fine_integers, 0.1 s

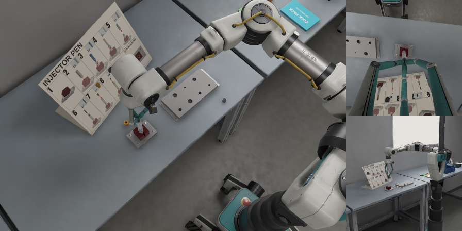R 579 129 176, 2 2 -100, 50 87 3, 3, tips 0 -8 199, 7 4 199, -6 4 199. Base. Camera 189 381 1208, 27 -30 -92, -75 -67 0
57918,12899,17579,8085,30186,366,280,0,-793,19866,724,435,19896,-604,357,19920,0,0,0

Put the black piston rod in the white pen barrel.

57936,12842,15724,8087,30180,381,0,0,221,19494,-602,-414,19285,762,-380,19328,1,-4,1
